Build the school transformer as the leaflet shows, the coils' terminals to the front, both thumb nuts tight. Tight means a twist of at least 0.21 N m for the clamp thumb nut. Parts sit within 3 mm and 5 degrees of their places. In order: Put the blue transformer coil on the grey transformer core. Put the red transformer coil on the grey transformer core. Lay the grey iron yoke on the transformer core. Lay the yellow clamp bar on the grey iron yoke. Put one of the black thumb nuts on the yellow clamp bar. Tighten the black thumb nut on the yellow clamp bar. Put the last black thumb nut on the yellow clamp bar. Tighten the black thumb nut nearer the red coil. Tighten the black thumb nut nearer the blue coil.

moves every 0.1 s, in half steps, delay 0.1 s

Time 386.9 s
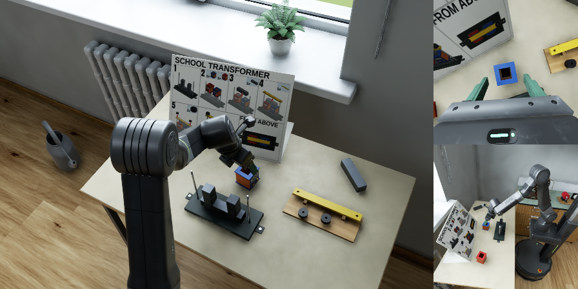C550 R500754437523594523573499431078e459636363

R500506500
hold
hold
R499498496
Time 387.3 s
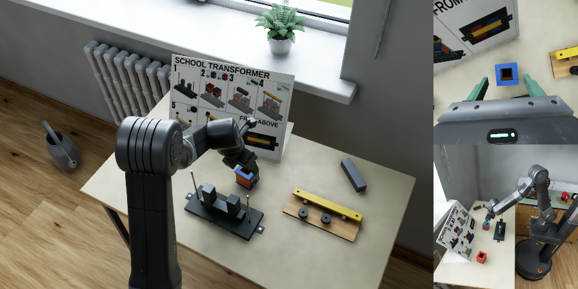C550 R500756438519595524577500437078e460637364

R500500498
R504516501
R509532504500498500500
R509532504
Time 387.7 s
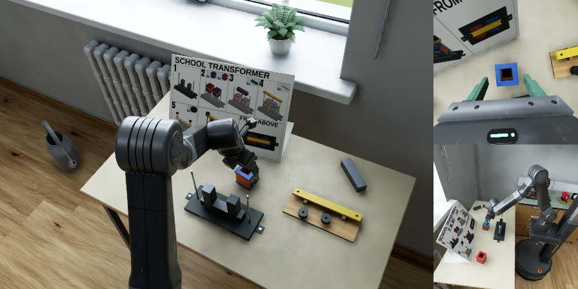C550 R500759438519595524577500437078e461639366

R505526503
R503522503
R503518503
R502510500
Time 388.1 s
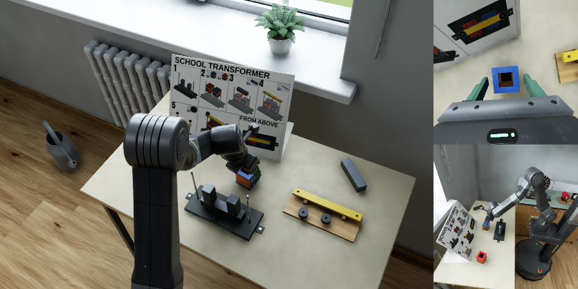C550 R502764439519595524578500437078e462641369

hold
R500498498
R500498498502500500460
R500498500500500500460
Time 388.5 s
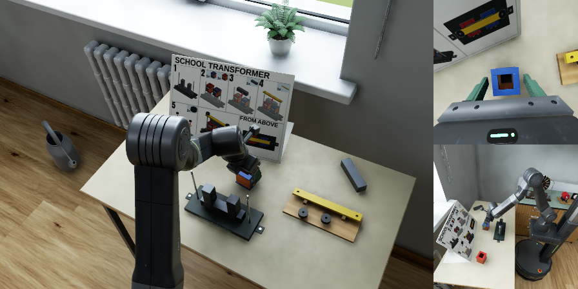C550 R502766440519595524578501437078e462642370

R500498498500500500460
hold
R500498498500500500460
R498498498500500500490
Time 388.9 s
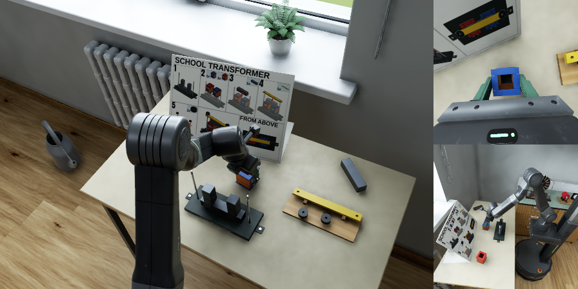C550 R502766440519595524578500437058e462642370

R498496498500500500490
R500484498500500500490
R500468500
R500450498
R498440498
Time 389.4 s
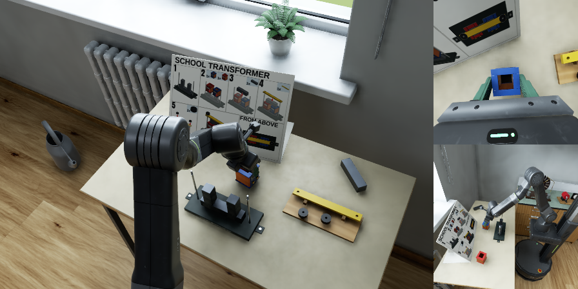C550 R502760440519595524578500437058e462639367

R500446498
R500462498
R500480498
hold
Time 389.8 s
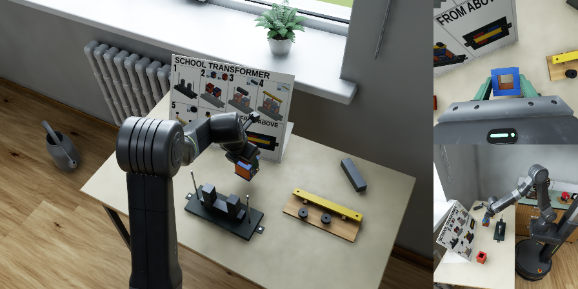C550 R502752440519595524578500437058e461636363

hold
R490482490502506498500
R480468481502512498500
R473460476500522500500
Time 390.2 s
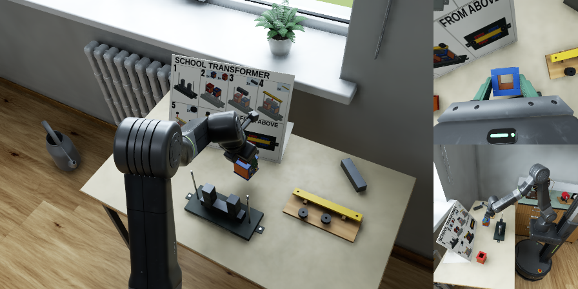C550 R501750439520595524576500435058e460635361

R471458473500530502500
R469454473500534500500
R470452471500536500500
R468452470500536500500
